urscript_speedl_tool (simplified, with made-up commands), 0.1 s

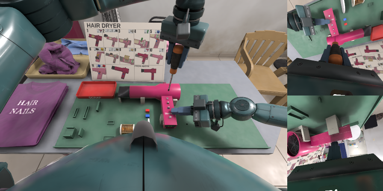R 124 415 250, -86 46 24, -27 0 -96, 0. L 105 243 335, 0 100 1, -86 0 50, 29. Base. Head 0 52. Camera 508, 0 78 62, 100 0 0

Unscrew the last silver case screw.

right: speedl(in_tool([0.000, 0.000, 0.000, 0.00, 0.00, 0.00]), a=5)
right: rq_move(255)
left: speedl(in_tool([-0.037, 0.034, 0.009, -0.05, 0.06, 1.94]), a=5)
left: rq_move(255)
set_base([0.000, 0.000, 0.00])
set_head([0.00, 0.00])
